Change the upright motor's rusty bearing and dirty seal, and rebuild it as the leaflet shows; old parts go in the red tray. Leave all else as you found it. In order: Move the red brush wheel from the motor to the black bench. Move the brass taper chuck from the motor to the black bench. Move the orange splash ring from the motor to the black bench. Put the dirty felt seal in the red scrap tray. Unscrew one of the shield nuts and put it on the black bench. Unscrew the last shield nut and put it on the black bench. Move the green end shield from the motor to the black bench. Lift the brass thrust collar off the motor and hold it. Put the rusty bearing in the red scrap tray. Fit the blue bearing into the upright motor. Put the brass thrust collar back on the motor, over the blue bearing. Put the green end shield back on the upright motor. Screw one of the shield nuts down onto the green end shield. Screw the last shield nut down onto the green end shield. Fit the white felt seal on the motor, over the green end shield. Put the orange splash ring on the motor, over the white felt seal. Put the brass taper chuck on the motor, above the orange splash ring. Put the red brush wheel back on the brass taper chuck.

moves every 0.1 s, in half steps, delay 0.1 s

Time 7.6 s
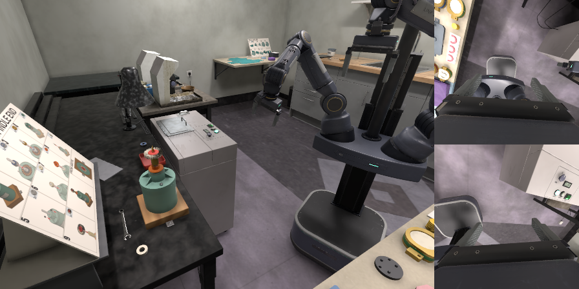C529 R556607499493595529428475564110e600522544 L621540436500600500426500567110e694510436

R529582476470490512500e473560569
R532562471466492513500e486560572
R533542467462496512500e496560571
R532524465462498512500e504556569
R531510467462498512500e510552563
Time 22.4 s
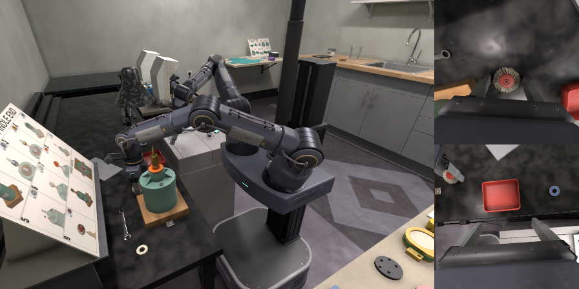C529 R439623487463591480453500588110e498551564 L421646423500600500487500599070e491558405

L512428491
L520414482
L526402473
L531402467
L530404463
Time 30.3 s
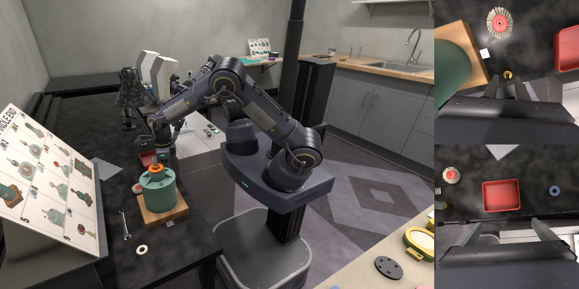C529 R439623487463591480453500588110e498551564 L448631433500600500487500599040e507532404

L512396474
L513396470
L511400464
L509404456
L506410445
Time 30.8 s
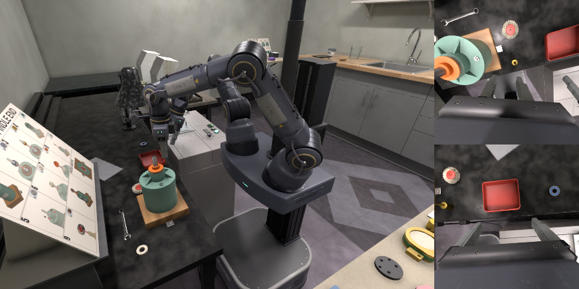C529 R439623487463591480453500588110e498551564 L450604425500600500487500599042e519521398

L501420434
L498436420
L493454411
L492482415
L493506427
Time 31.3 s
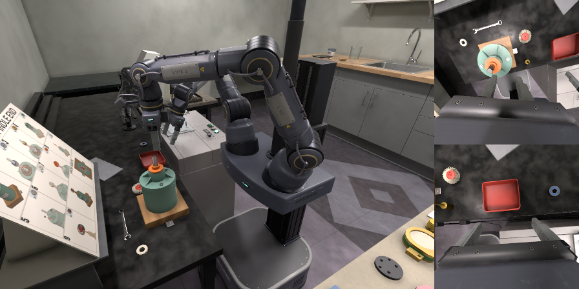C529 R439623487463591480453500588110e498551564 L449587405500600500487500599042e526518390

L499534455
L501550479
L503550495
L502542499
L502534499
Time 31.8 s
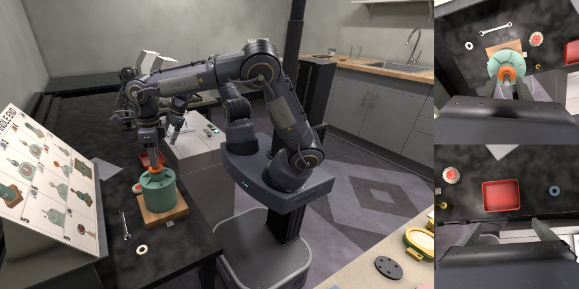C529 R439623487463591480453500588110e498551564 L449597397500600500487500599042e524520386

L502526499
L504512499
L504504499
hold
L502498499500500500460
L502498499500500500460
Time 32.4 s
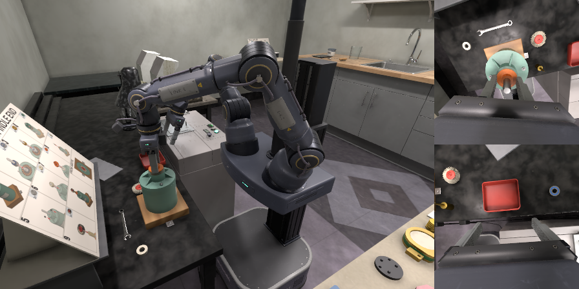C529 R439623487463591480453500588110e498551564 L449602397500600500487500599042e523521385

L502498499501500502460
L502498499501500502465
hold
hold
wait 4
L504490499
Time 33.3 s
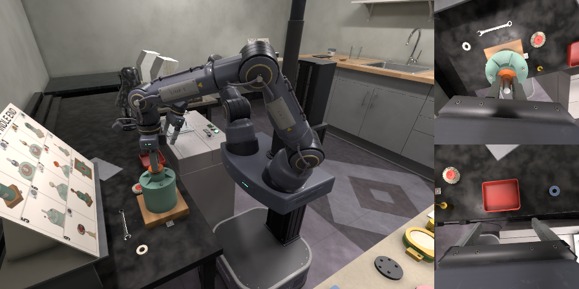C529 R439623487463591480453500588110e498551564 L448601397499600500487500599023e523521385

L504480499
L502470499
L502464499
L504454499
L504448499
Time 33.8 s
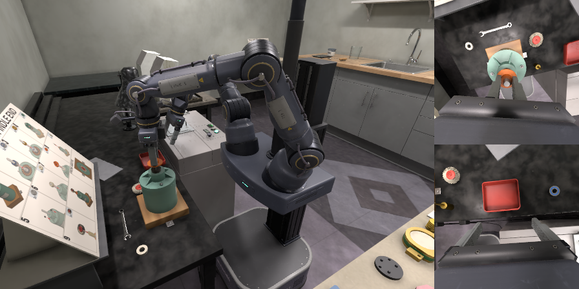C529 R439623487463591480453500588110e498551564 L448595397499600500487500599023e524520386

L502456499
L502470499499500498500
L502484499
hold
hold
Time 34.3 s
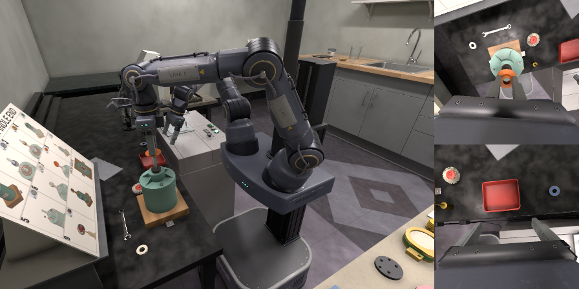C529 R439623487463591480453500588110e498551564 L448587397500600500487500599023e526519386

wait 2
R505488480500500500460 L512494482
R509476456501500502460 L523492461
R517460429501500502460 L525504431
R523450415499500502500 L523524413
R528444410497500505460 L517546407
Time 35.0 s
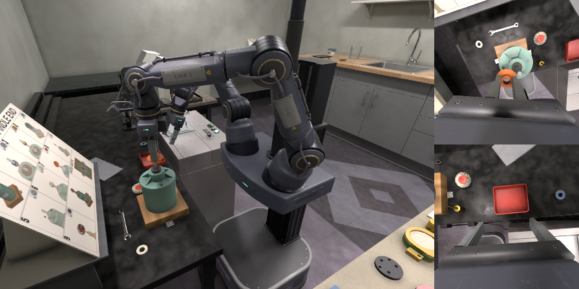C529 R441618476462590480453500588093e493546559 L452587387500600500487500599023e529518383

R533442407497500505462e463448437 L512562410
R533442407497498505500 L505574422
R533442405497498505500 L501584432
R529446406497500503500 L500592446
R523448405497500503500 L500598461
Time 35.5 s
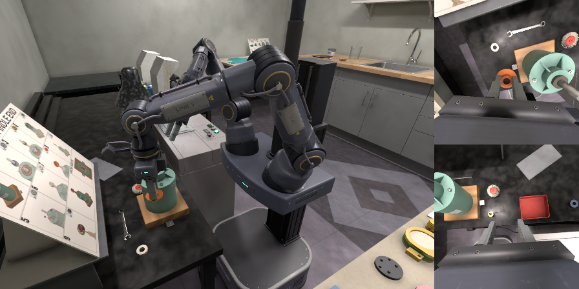C529 R450603452458588479453499588048e485530541 L454606366500600500487500599023e528522374

R516450405497498505500e467472420 L502598477
R511456408497498505500e446496427 L501594489
R504462406497498505500e432508423 L502590499
R500462397495498505500e431512410 L503590503
R494464390495498505500e435518401 L503580503
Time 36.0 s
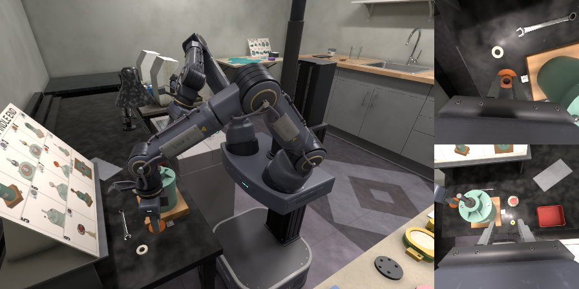C529 R452591427455586477453499588048e476524519 L454632362500600500487500599023e520530369

R490470389497500505500e442524395 L503562503
R485480396497500505500e453526399 L502542501
R483492409e465526412 L502526501
R485504434499498502500e475522436 L501514502
R489514459499498502500e484518461
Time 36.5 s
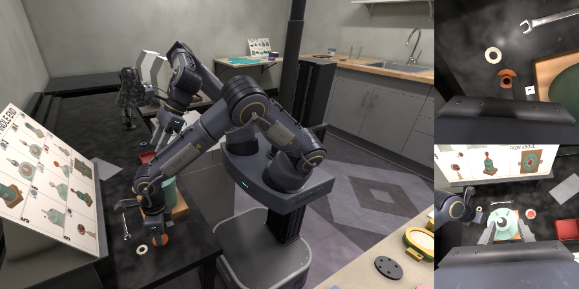C529 R448587400453584475453500588048e462529493 L454646363500600500487500599023e514536368

R495514481
L502500501
hold
hold
hold
hold
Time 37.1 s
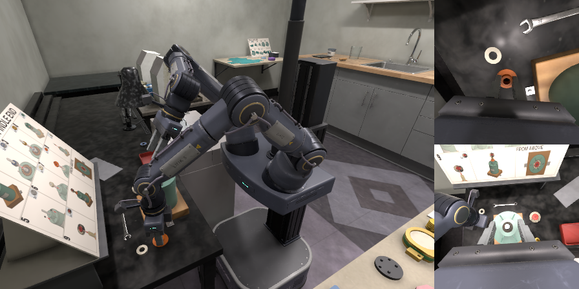C529 R447589396452584474452500588048e460532488 L454646363500600500487500599023e514536368

hold
R501498502
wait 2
L502500499501500502515
hold
L502500499500500500500
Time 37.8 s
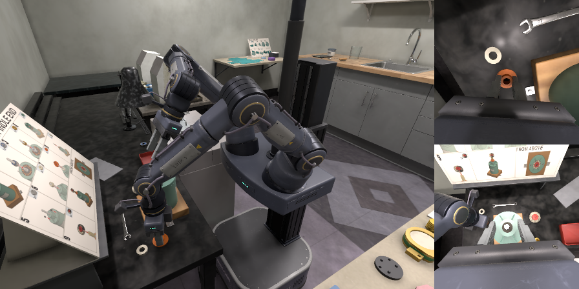C529 R447589396452584474452500588048e460532488 L454646362499600500487500599023e514536368

L501500502
hold
hold
R502502501
R502522501 L502490501
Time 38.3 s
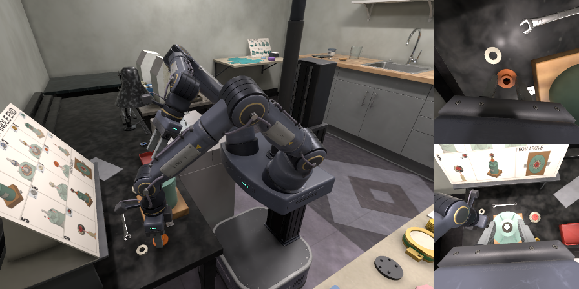C529 R447589396452584474452500588048e460532488 L454646362500600500487500599038e514536368

R502542501 L502482501
R503552503 L500480500
R502546501e483520492 L500486500
R502540501
R502528501 L502496501
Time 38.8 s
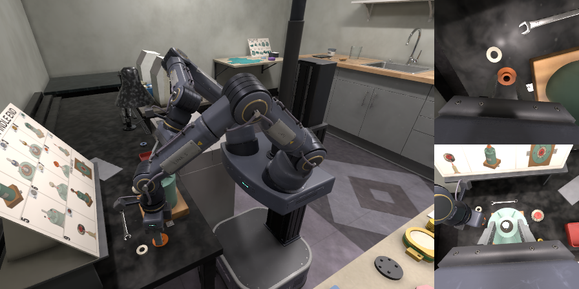C529 R447600397452584474452500588048e458535486 L454642362500600500487500599038e515535368

R502514501
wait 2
R501500502500500500460
R501498502500500500460
R502498501500500500460
R502498499500500500460
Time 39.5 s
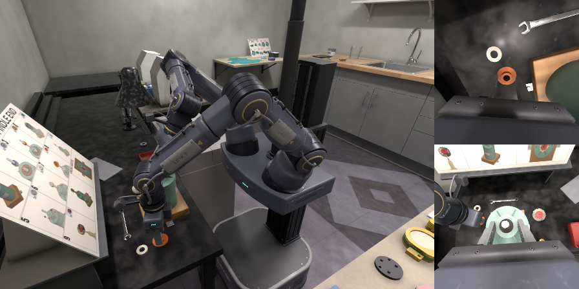C529 R447603397452584474452500588037e457536486 L454642363500600500487500599038e515535368

R502500499500500500468
hold
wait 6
L499498502
hold
hold
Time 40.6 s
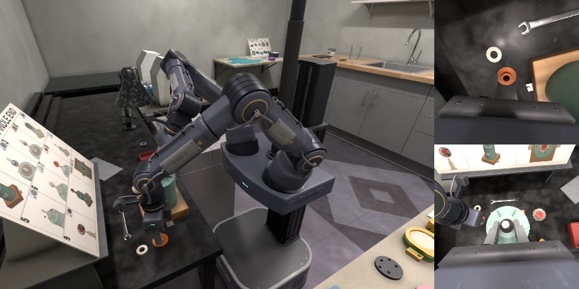C529 R447603396452584474452500588031e457536486 L454642363500600500487500599038e515535368

hold
R501488502
R501478502
R502466501
R502458499
R502446499
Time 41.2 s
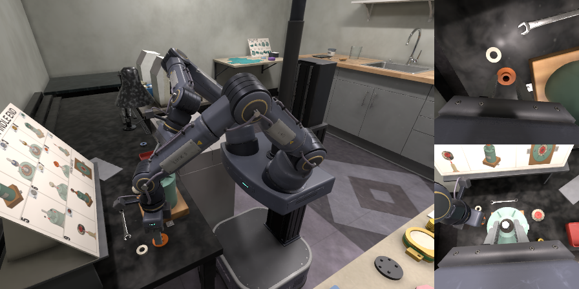C529 R447598397452584474452500588031e459534487 L454642363500600500487500599038e515535368

R502442501e510488508
R502450501e506492507
R501466502
R500482500
hold
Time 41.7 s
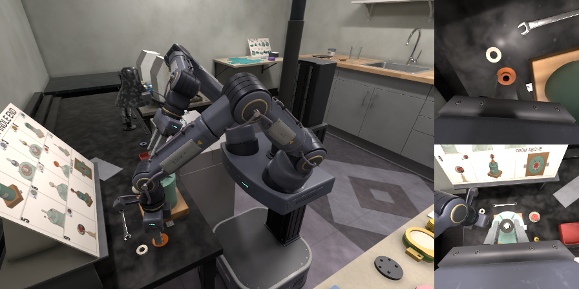C529 R447586397452584474452500588031e461531488 L454642363500600500487500599038e515535368

hold
hold
R496492518 L495480495500504500476
R492486539 L487458491500508500500
R489494567498502501500 L478438495500518500500
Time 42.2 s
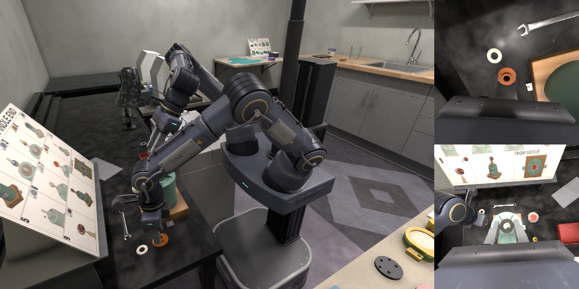C529 R446585399452584474452500588031e461530490 L453640362500600500489500599038e515535368

R490510587e522486585 L470428504500530500500
R495532599500504500500e530488589 L465426515500536500500
R501548597500506500500e535488580 L467432523500538500500
R501560591501506502500e537490569 L469438533500538500500
R498564587501506502500e537492561 L472442536500538500500
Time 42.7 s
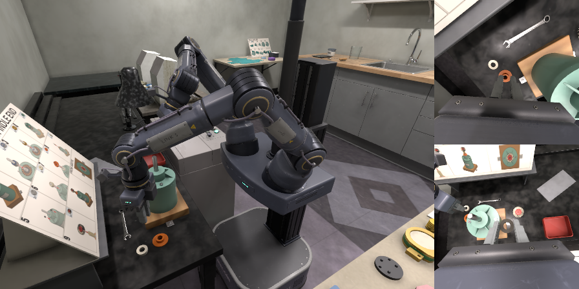C529 R444592422451583475455501589031e468526511 L444622365500600501517500599014e517533369

R493570584e533496554 L473446540500538500500
R487570578500502500500e525502547 L478450543500536500500
R480570575e517508543 L481454546500536500500
R472570575500498500500e512516545 L482456550500538500500
R463564574502494499500e503522545 L487458553500538500500
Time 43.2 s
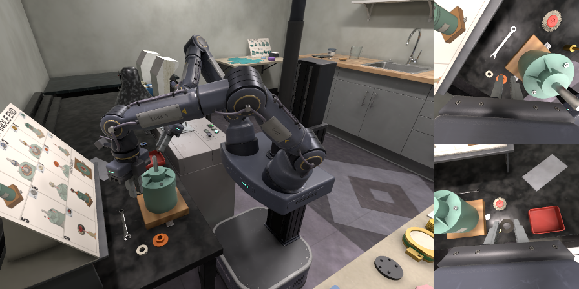C529 R439613445450583476457500590031e477527527 L437607377500600501553499585014e514532375

R453564574501494498500e498530546 L490460558501538502500
R445556568501496498500e493534543 L495466561501536502500
R438550564500496500500e492538541 L502470564500538500500
R438542555e490536534 L512478569500538500500
R444532546e488534526 L521484571500536500500
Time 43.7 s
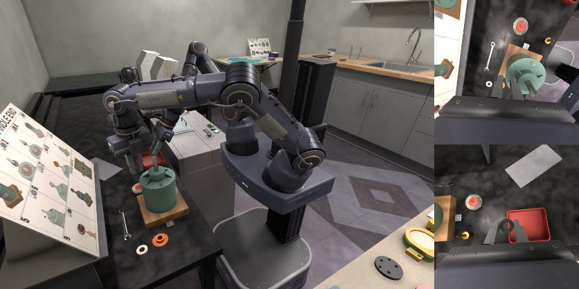C529 R426627461452584474453501588031e476533537 L436600392500600500577500564014e513531380

R459524531 L530496567500534500500
R474518519 L534508557500528500500
R489508507 L531516539500518500500
R498500501502500499500 L524518521500510500500
R502498499 L515510509500520500500
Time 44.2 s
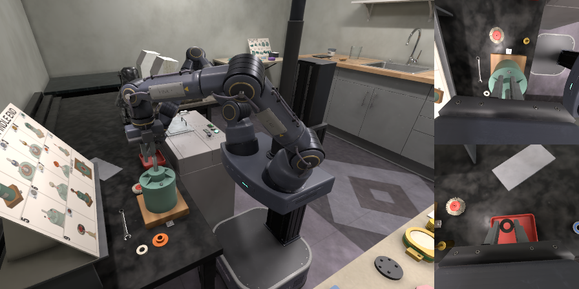C529 R417632467452584474453500588031e473540541 L442601407500600500590500544014e515527383

L507502502502538499500
L502500499502568499500
L501500498500594500500
L502498499500608500500
L504498499500612500500
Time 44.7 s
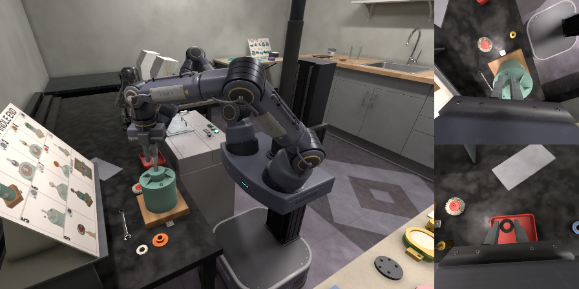C529 R417632467452584474453500588031e473539541 L443602408501600500599499488014e515529380

L502500499501610502500
L504500499501608502500
L504498499500584500500
L502498499500556500500
L502498499500528500500
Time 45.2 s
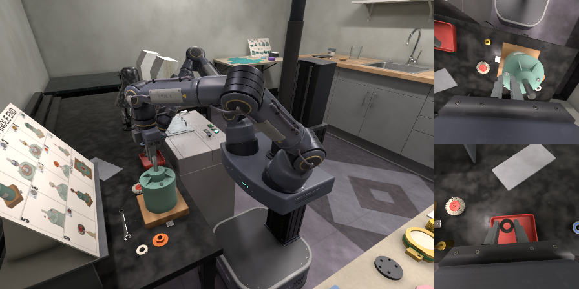C529 R417632467452584474453500588031e473539541 L443602408500600500550500414014e514532375

L502498499500510500500
L502498499
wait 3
R503498497 L504500499
hold
L503498497
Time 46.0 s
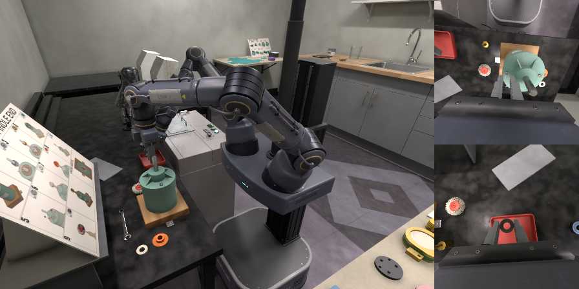C529 R417632467452584474453500588031e473539541 L443602408500600500547500411014e514533375

hold
L504498499
hold
R496502507
R487510522
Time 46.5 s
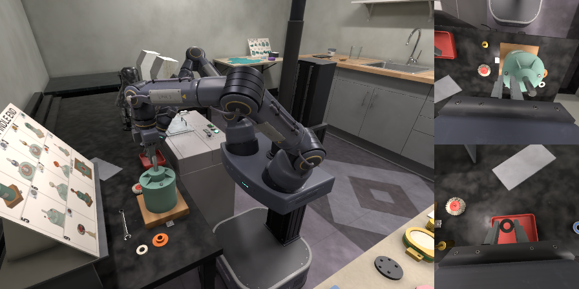C529 R417632467452584474453500588031e473539541 L443602407500600500547500412014e514533375

R483518531
R485522531
R490524519
R498532507
R501534502
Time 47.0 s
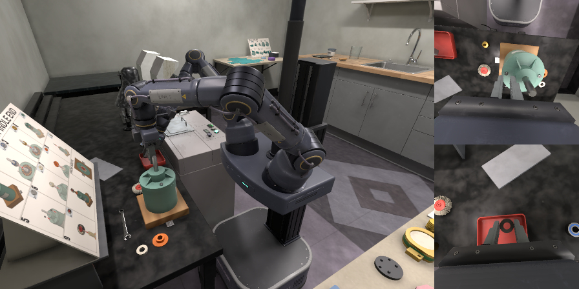C529 R413638473452584474453500588031e473543544 L443602407500600500547500412014e514533375

R502528499
R504516499
R504506499
hold
hold
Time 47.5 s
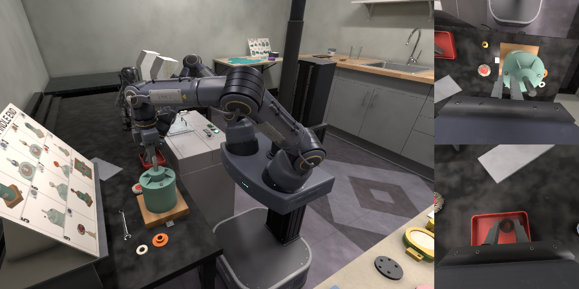C529 R413644473452584474453500588031e470549545 L443602407500600500547500412014e514533375

R502498499500500500515
R502498499500500500509
hold
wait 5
R502480499 L502514499
R502462499 L502528499e491514490
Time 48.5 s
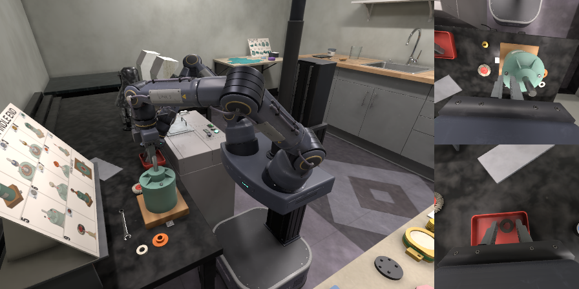C529 R413644473452584474453500588040e470549545 L443602407500600500547500412014e514533375

R502458499 L504534499
R502468499 L504532499
R502480499 L502528499
L502518499
L502508499
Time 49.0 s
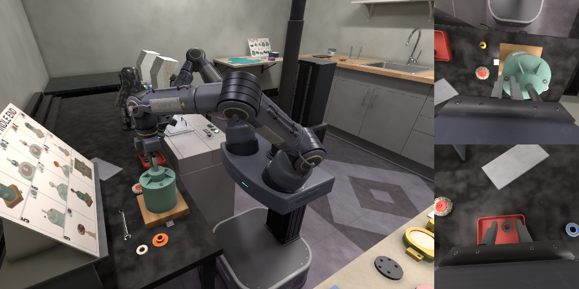C529 R413636473452584474453500588040e474541543 L443610407500600500547500412014e512535373

hold
hold
L504498499500500500486
hold
hold
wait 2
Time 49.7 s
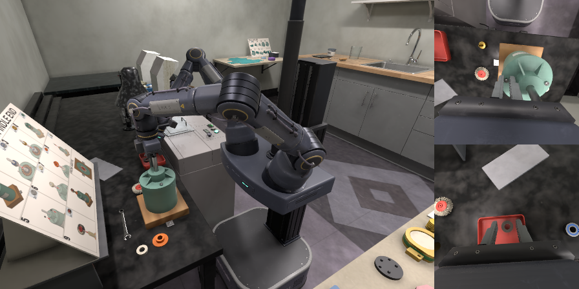C529 R413636473452584474453500588040e474541543 L443611408500600500547500412010e512536373

L501500498
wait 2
L501500498500464500500
L501500498500428500500
L501500498500402500500
L501500498498390501500
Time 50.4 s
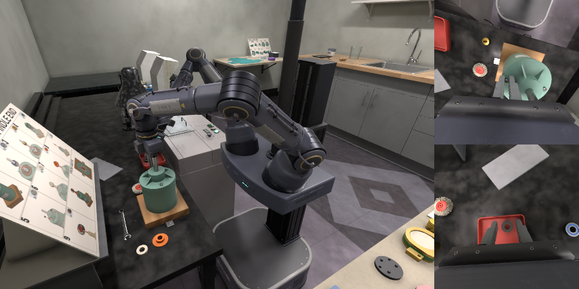C529 R413636473452584474453500588040e474541543 L443611408501600500567500425009e512535374

L501500498498386501500
L503500497498384501500
L503500497498386501500
L503500497500386500500
L503500497500384500500
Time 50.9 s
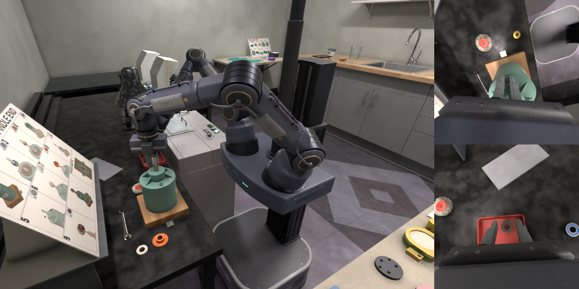C529 R413636473452584474453500588040e474541543 L443611408500600500598500518009e514530381

L505500497499384498500
L505500497499384498500
L505500497499386498500
L506500498498386499500
L506500498498386499500
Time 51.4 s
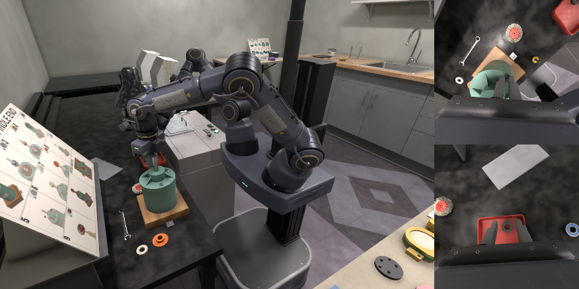C529 R413636473452584474453500588040e474541543 L443611408499600501534499594009e515526388

L506500498500386500500
L506500498500384500500
L506500500499386498500
L506500500499386498500
L506500500500388500500
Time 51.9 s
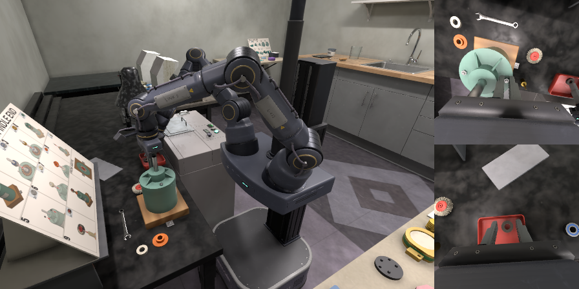C529 R413636473452584474453500588040e474541543 L443611407500600500435500576009e516524396

L506500500500386500500
L504500501500386500500
L504500501500384500500
L504500501500384500500
L504500501500388500500
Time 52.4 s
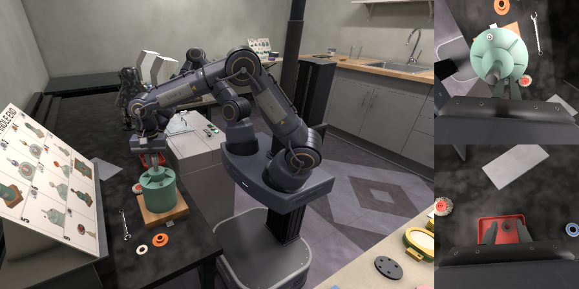C529 R413636473452584474453500588040e474541543 L443611407500600500402500483009e516523405

L502500501500396500500
L502500501500412500515
L502500501500448500504
hold
hold
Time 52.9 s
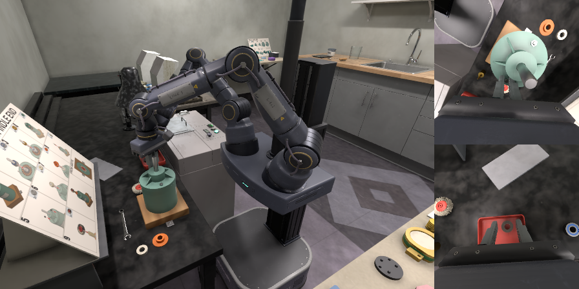C529 R413636473452584474453500588040e474541543 L443611407501600500447500415010e516524413

L502498499500506500500
L501498498501536502500
L501498498501570502500
L503498497500596500500
L504498499500608500500
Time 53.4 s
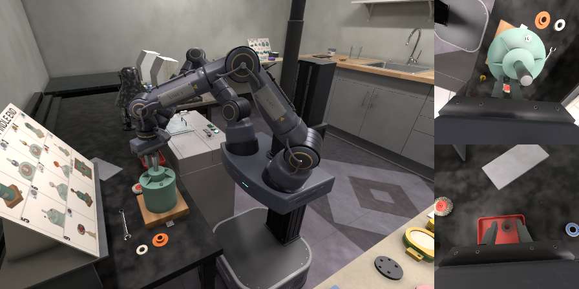C529 R413636473452584474453500588040e474541543 L443611407500600500427500432013e516524411

L502498499500612500500
L502498499500614500500
L502498499500612500500
L504498499500614500500
L504498499500612500500
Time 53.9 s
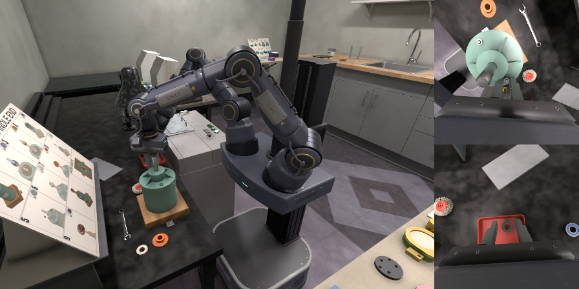C529 R413636473452584474453500588040e474541543 L443611407500600500404500527013e516523402

L502500499500614500500
L501500498500614500500
L502498499500614500500
L502498499500614500500
L502498499500614500500
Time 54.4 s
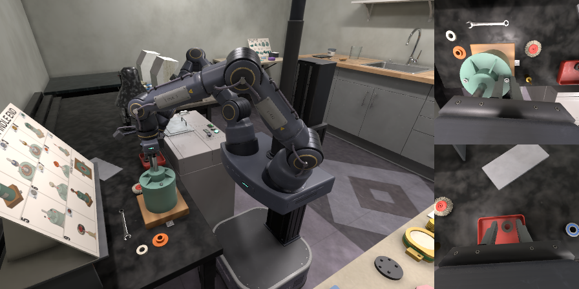C529 R413636473452584474453500588040e474541543 L443611408500600500485500599013e515525391

L504500499500612500500
L504500499500614500500
L504498499500614500500
L502498499500614500500
L502498499500614500500
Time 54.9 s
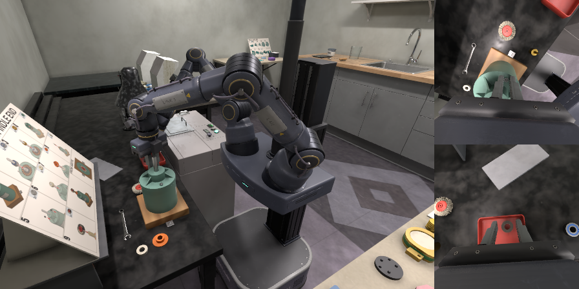C529 R413636473452584474453500588040e474541543 L443611407500600500570500571013e515527385

L502500499500614500500
L502500499500612500500
L502498499500614500500
L504498499500612500500
L504500499500610500500
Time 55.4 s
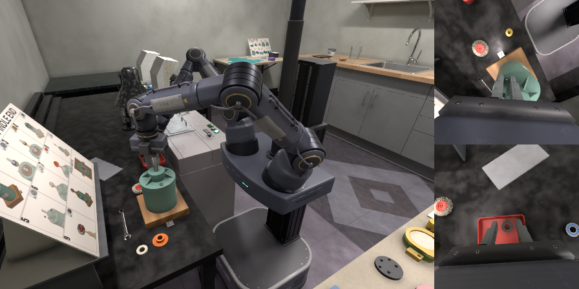C529 R413636473452584474453500588040e474541543 L443611407500600500593500464013e513532377

L502500499500602500500
L501498498500588500500e492522477
L502498499500554500500
L504500499500520500500
hold
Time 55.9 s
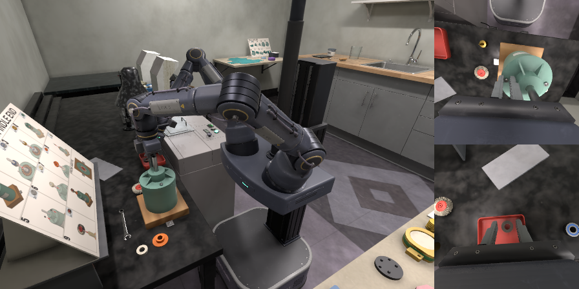C529 R413636473452584474453500588040e474541543 L443611407500600500548500412013e512536373

L502498499500500500487
hold
hold
hold
hold
